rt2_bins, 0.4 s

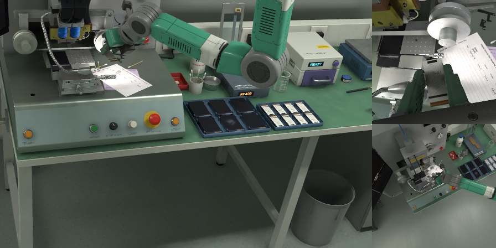R 399 242 136, 63 25 -74, 29 -95 -7, 28. Camera -1091 652 951, 75 -35 -56, -33 -93 14

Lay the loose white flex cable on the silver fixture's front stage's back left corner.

0 146 168 124 147 97 106 195
